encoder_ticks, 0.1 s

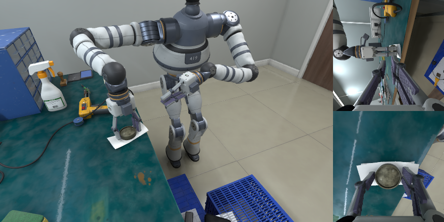R joints 137 78 54 103 -87 -79 4, 377 -420 24, 2 1 -100, -34 94 0, 68. L joints 66 7 106 109 -149 -38 108, 332 -245 91, 22 -94 -27, -6 27 -96, 14. Torso joints 395. Camera 909 -444 480, -76 26 -59, 35 94 -4
3604,2933,2664,3222,1061,1151,2090,68,2799,2128,3254,3291,352,1621,3280,14,395

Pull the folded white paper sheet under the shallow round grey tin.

3595,2933,2658,3222,1056,1164,2091,68,2837,2179,3255,3324,431,1660,3258,14,395
